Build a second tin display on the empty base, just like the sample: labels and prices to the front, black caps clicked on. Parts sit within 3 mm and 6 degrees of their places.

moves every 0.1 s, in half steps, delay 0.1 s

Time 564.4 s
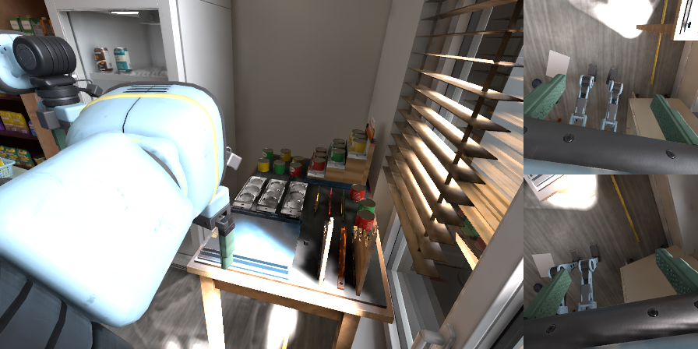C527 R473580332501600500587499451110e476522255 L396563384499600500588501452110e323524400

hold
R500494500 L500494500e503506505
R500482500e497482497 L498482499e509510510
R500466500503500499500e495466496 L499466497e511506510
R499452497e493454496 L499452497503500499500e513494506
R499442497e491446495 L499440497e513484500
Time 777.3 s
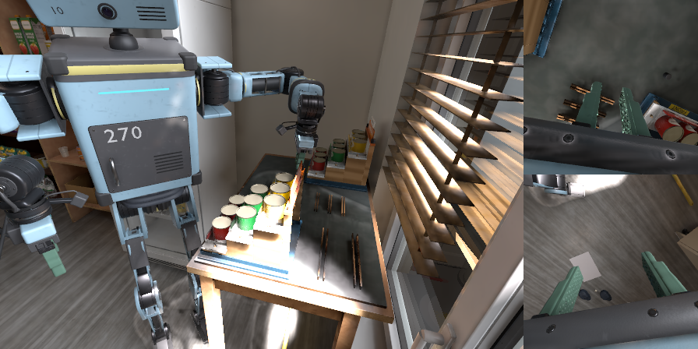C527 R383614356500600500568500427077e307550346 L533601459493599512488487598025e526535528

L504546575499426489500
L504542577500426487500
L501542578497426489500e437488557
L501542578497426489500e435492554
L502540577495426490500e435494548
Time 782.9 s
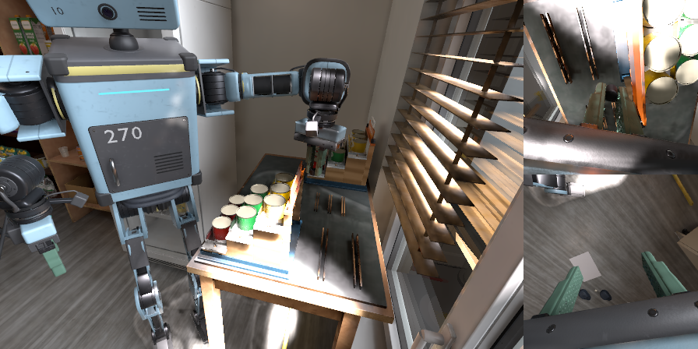C527 R383614356500600500568500427077e307550346 L531573393499600502424498565015e541527468

L436476402498514499500
L437498405498512499500
L450514424498508499500
L467518449496506501500
L485512476
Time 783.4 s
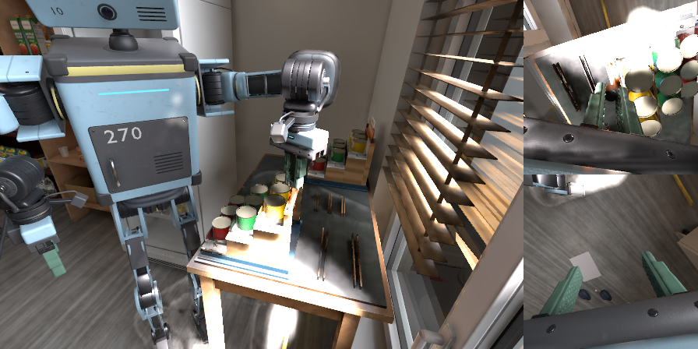C527 R383614355500600500568500427077e307551346 L516572371500600501430499572015e535526445

L496504494
hold
hold
L500518500e500500500
L500536500503500499500
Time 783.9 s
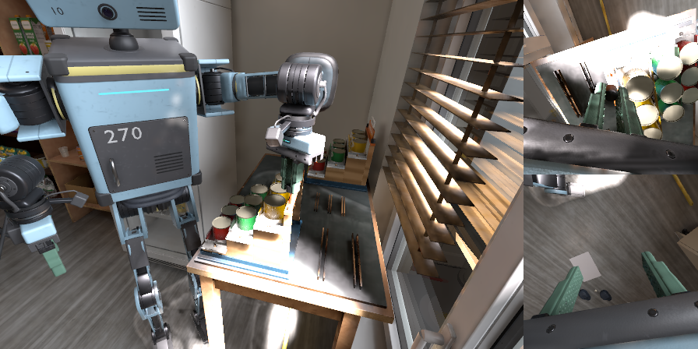C527 R383614356500600500568500427077e307550346 L516574370500600500431500572015e535526445

L502540501
L502534501
L502524501
L500516500
L500512500
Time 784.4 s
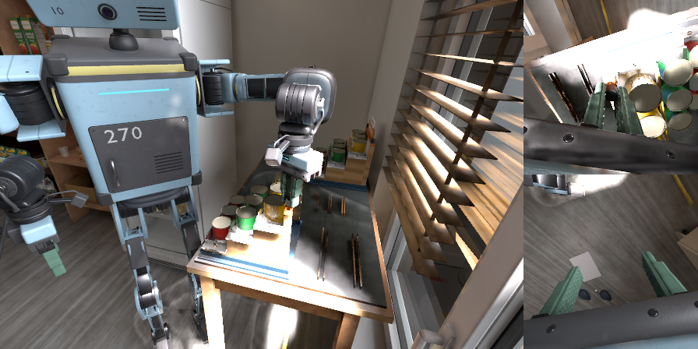C527 R383614356500600500568500427077e307550346 L516582371500600501431499572015e535529444

L500510500
L500512500
L500512500
L499508502
L499508502502500501500
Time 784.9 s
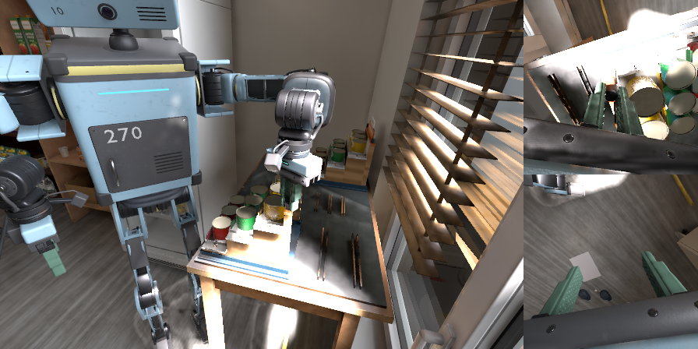C527 R383614356500600500568500427077e307550346 L516583371500600500431500572015e535530445

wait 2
L499510502
L499514502
L499518502
L499520502
hold
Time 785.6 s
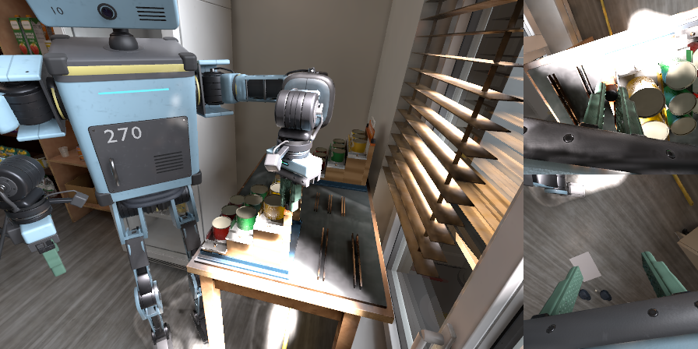C527 R383614356500600500568500427077e307550346 L516584370500600500430500572015e535531444

hold
L499510502
L499502502
L499496502
L499492502
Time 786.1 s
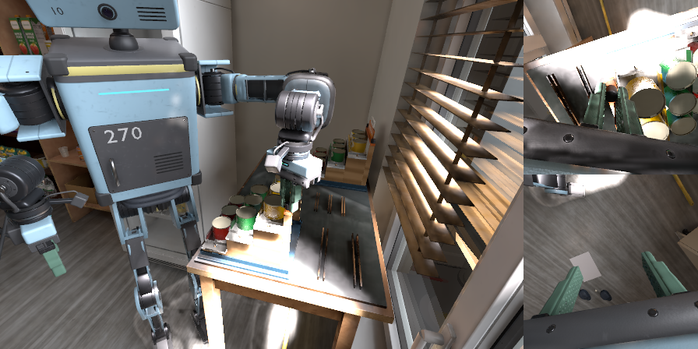C527 R383614356500600500568500427077e307551346 L516584370500600501431499572015e535531444

hold
hold
hold
hold
L500498500
L500502500500500500513
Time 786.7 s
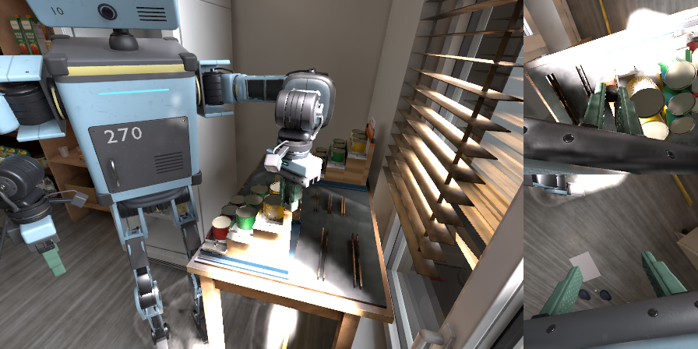C527 R383614355500600500568500427077e307550346 L515584371500600501431499572015e535531444

L502504501
hold
hold
L500498500
L498474499
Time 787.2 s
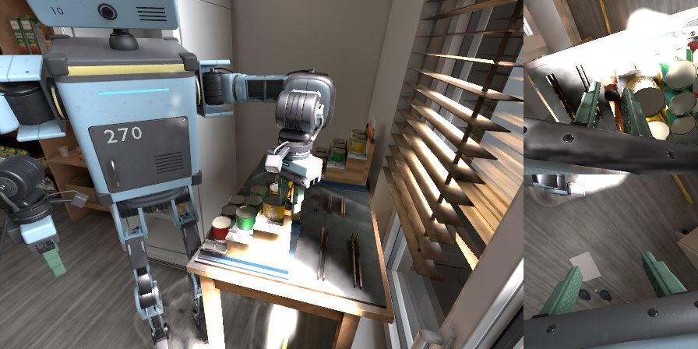C527 R383614356500600500568500427077e307550346 L516583371500600501431499572028e535531444

L496452499e497472497
L493456489
L485474476501500498500
L471484448
L460488425500500500540
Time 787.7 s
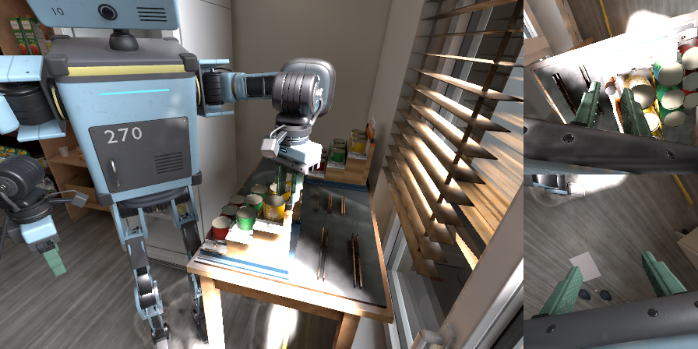C527 R383614356500600500568500427077e307551346 L512575365501600501430500572028e531526438

L453486415500500500540
L453482415500500500540
L460482430500500500538
L474488453
L489494477
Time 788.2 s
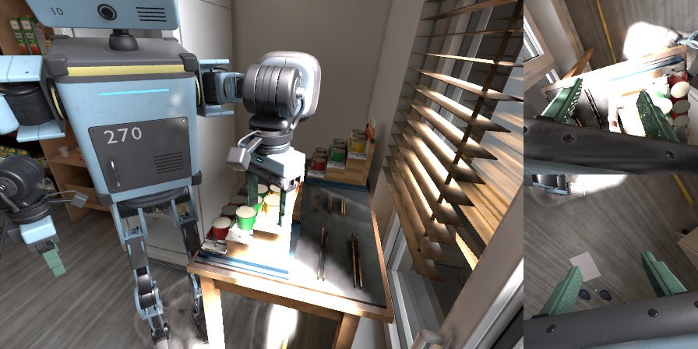C527 R383614355500600500568500427077e307551346 L501570345500600502430499572080e517524419

L496498492
hold
hold
hold
hold
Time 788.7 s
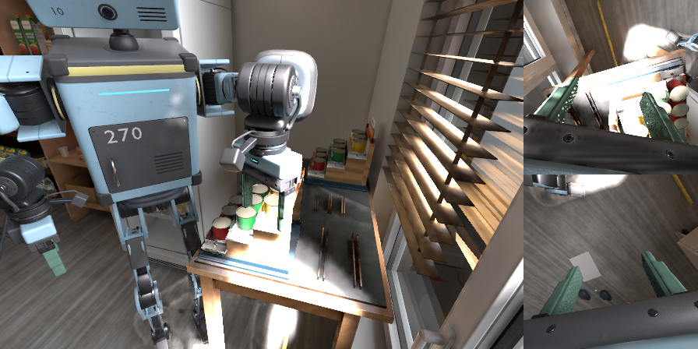C527 R383614356500600500568500427077e307551346 L501570344500600502430499572080e516524418

hold
hold
hold
hold
hold
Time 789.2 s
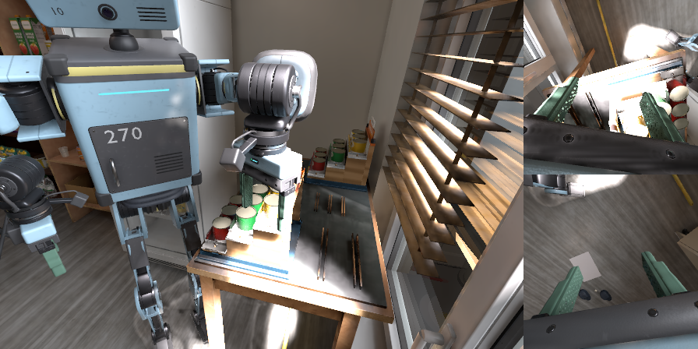C527 R383614356500600500568500427077e307551346 L501570344500600501430499572080e516524418

done
